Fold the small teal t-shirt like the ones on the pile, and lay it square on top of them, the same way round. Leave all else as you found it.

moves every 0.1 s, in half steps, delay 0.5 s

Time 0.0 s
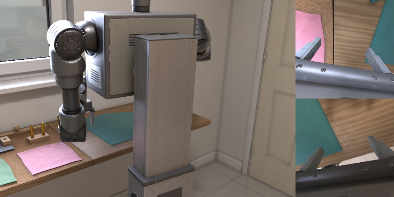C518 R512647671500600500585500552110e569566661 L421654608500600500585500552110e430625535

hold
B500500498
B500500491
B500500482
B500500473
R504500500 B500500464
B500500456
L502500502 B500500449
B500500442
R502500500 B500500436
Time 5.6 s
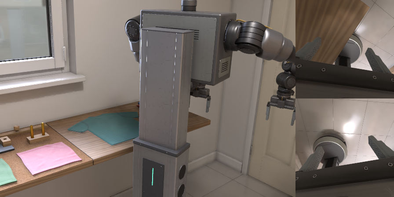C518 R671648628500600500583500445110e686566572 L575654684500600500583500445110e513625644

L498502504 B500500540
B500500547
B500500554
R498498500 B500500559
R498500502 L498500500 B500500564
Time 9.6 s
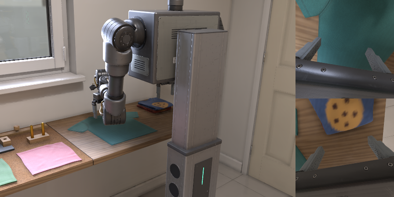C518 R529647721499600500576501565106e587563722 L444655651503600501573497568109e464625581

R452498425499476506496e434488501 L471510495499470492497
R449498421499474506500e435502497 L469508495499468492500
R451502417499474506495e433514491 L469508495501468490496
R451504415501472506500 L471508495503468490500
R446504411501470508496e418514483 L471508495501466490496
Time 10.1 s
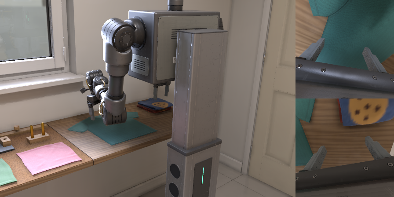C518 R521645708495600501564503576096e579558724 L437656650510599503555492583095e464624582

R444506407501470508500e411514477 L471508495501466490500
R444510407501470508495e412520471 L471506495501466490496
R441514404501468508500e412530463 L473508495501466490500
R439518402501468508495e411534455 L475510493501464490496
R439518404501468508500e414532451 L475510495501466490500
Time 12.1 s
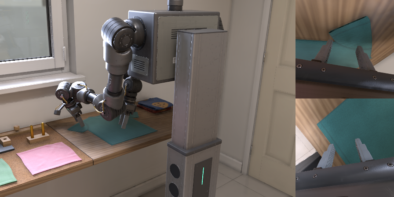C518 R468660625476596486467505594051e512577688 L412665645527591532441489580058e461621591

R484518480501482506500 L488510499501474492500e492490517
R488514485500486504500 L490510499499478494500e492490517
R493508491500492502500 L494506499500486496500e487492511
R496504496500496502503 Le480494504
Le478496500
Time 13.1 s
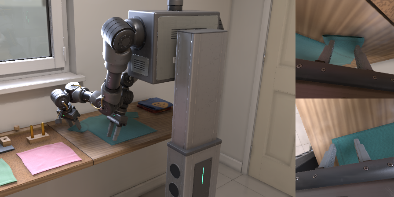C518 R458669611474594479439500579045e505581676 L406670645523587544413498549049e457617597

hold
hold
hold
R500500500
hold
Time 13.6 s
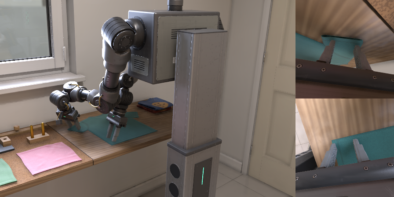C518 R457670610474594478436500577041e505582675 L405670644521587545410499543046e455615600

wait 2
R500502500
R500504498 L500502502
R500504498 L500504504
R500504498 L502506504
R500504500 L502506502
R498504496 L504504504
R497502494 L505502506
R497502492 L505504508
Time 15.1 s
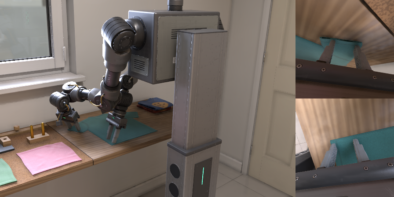C518 R457672610474594479436500577041e505583674 L405672644521587545410500543046e455614602

R498500502500500500500 L498502500500500500500
hold
hold
R500504500 L500502498
hold
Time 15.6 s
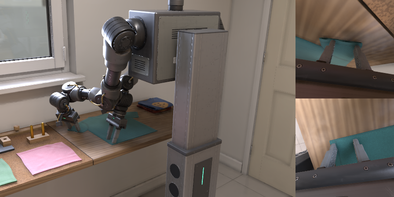C518 R457673611474594479437499577041e506583674 L405673644521587545409500542046e455613603

R500500498498500502500
R500494496495500507500
R497492494489500511500
R497490492486500516500
R497494492484498520500
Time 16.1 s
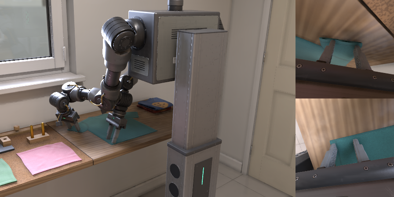C518 R457673611474594479437499577041e506583675 L405673645521587545410500543046e455613603

R497498492484498520500
R497504492484500518500
R497508492486500516500
R498508496491500511500
hold
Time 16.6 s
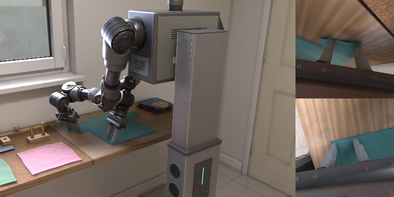C518 R456672610468591474437500577041e510585679 L405673645521587545410500543046e455613603

R498502500498500502500
hold
hold
hold
L500504500
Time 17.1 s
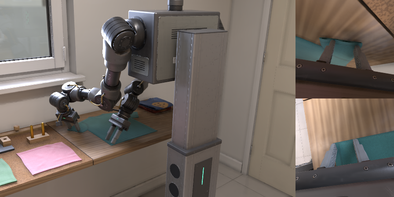C518 R456672608456582463436500577041e519590683 L405673645521587545409500543046e455613603

R498504500
hold
L500506500
hold
R498506500502500500497 L500506500500500500496
hold
R496506502500500500495 L500506500500500500495
hold
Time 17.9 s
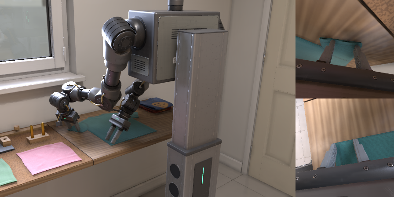C518 R456672608455581462436500577041e519591684 L405673645521587545410500543046e455613603

R496506504502500498496 L500504498498500500496
R497506506 L500506500
R495506507502500500496 L500506500500500500495
hold
R496506504500500500496 L502506498500500500496
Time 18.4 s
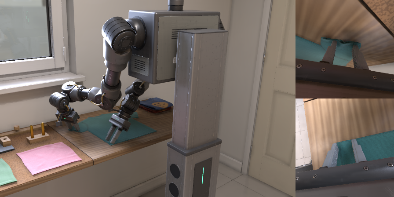C518 R455672608454581462436500577034e519591684 L405673645521587545409500543038e455612604

R496506504
R497506506502500498496 L502506498498500500495
R495506507
R495506507502500498497 L500506500498500500496
hold
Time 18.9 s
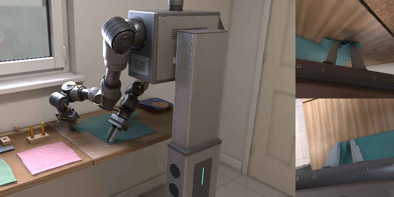C518 R455672609454581462436500577026e519591684 L405673645521587545410500543029e455612604

R496506504502500500496 L500506500500500500495
R497506506
R497508506502500500497 L502508498500500498496
R495508507
R497506506502500498497 L502506498498500500497
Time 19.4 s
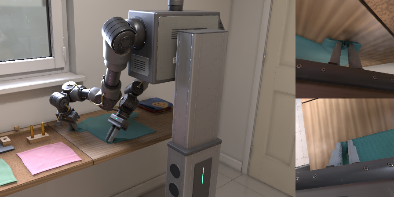C518 R454672610455581462436500577016e519590684 L405673645520587545410499543018e455612604

R495506507 L502508498498500500500
hold
R496508504
R496506504
hold
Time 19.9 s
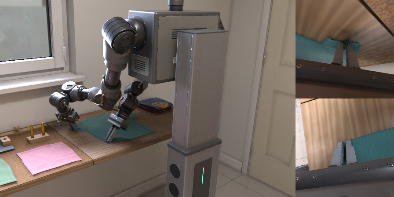C518 R453672610455581462436500577008e519590684 L405673645521587545410499543009e455612604

hold
hold
hold
hold
R498504502 L502498500496502500500
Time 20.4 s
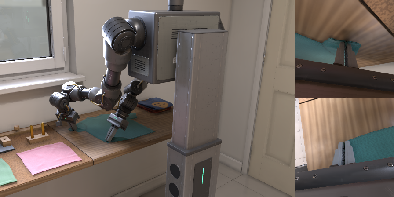C518 R453672611455581462436500577004e518590684 L404673645520587545410499543004e455612604

R500502502 L504492500494504503500
R500500504 L506484501494506505500e501518470
R502496504500500500500 L508478503495508507500e502520466
R504494504 L511476505495510507500e498520462
R504490502 L513474509495510507500e496518462
R504488504498500502500 L515470510493510507500e494518462
R507486505498500504500 L517468512493512507495e492516463
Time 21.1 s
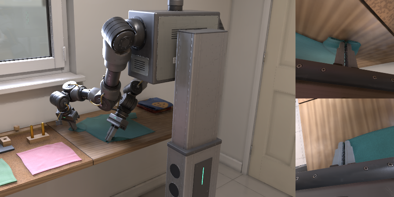C518 R453672611455581462436500577004e518590684 L405672645520588543410499544004e455613602

R511488507496500504500 L520466514491512509500e488512467
R511488507496500504500 L524470518491514509500e487510471
R500500500500500500500 L500502500500500500500e500500502
L489514491
hold
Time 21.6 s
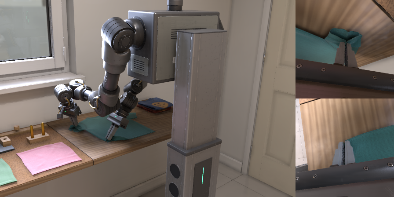C518 R453671612455581462436500577004e519589686 L407666647517591537414496550002e454618593

hold
hold
hold
hold
L498502498494498503514
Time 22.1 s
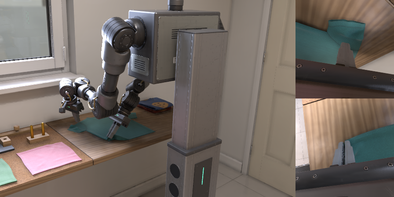C518 R454669613453580461436500577004e521589687 L409663648516593533416495554000e453620590

L495504494488496505524
L493508493481494506500e482504482
L493508493479492508540e480502482
L491510491475490511528e470498483
L491512491475490511531e462492488
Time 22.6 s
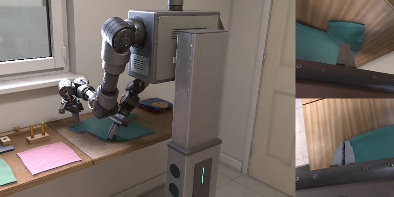C518 R454669613453580461436500577004e521589687 L408663648516593533416495554000e453620590

L491518489473490511500
L493522489473490511506
R500500500 L495524492481494508500
L496526496490496505500
L500522498
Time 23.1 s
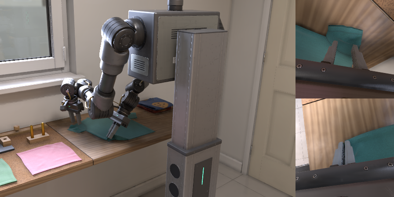C518 R454669613453580461436500577004e521589687 L407665646509598519413498550041e448620586

L502518500498500500500
hold
L500504500
hold
hold
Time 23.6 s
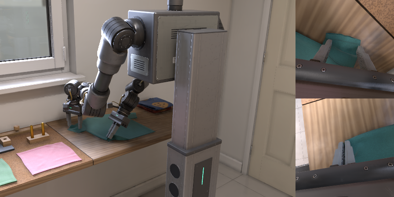C518 R454669613454580461436500577004e521589687 L405670644500600501410500544061e442618587

hold
L500502500
L500504500
L500506500
L500506500
L500508500
L500508500
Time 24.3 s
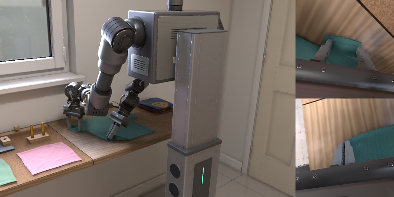C518 R454669613454580461436500577004e521589687 L405673644500600500410500544061e444618588

L500508500
hold
L500506500500500500496
hold
hold
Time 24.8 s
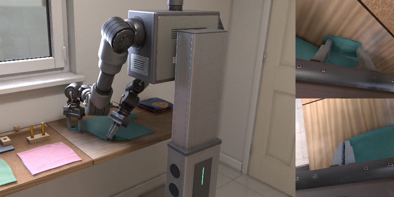C518 R454669613453580461436500577004e521589687 L405674644500600500410500544061e446618589

hold
L500506498500500500496
hold
L500506498500500500497
hold
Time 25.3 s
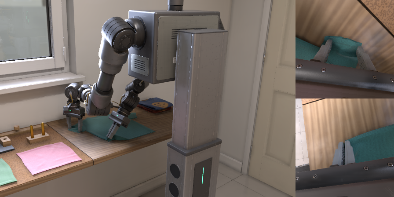C518 R454669613453580461436500577004e521589687 L405674644500600500410500544057e446618589

L502506498500500500497
hold
hold
hold
L502506500500500500497
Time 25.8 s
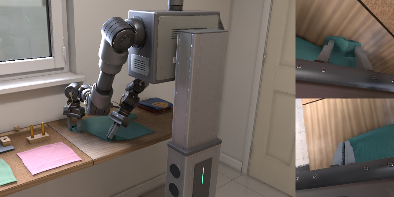C518 R454669613453580461436500577004e521589687 L405674644500600500410500544051e446618589

L502506500500500500497
L502506498500500500497
hold
L500506498500500500497
hold
hold
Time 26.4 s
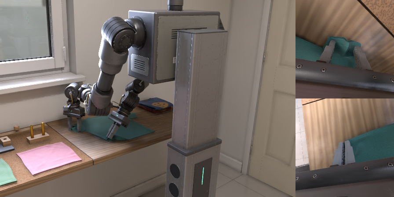C518 R454669613453580461436500577004e521589687 L405674644500600501410500544046e446618589

hold
L500506498498500500496
hold
hold
hold
